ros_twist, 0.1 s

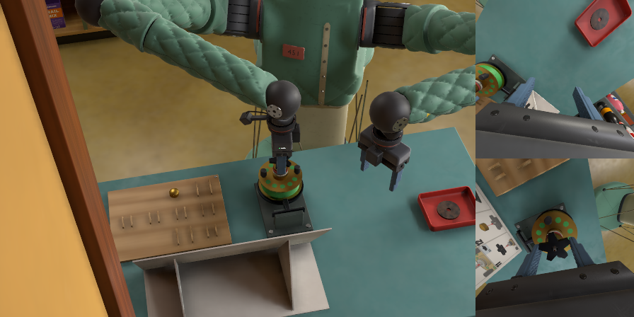R 624 -26 150, 0 0 -100, -99 -17 0, 56. L 689 213 203, 0 0 -100, 61 79 0, 75. Camera 1808 104 1514, -65 -13 -75, -16 99 -4

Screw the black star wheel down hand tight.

right_twist: {linear: {x: 0.000, y: 0.001, z: 0.000}, angular: {x: 0.03, y: -0.02, z: -0.01}}
right_gripper: {position: 0.070}
left_twist: {linear: {x: 0.000, y: 0.001, z: 0.000}, angular: {x: 0.00, y: 0.00, z: 0.00}}
left_gripper: {position: 0.075}
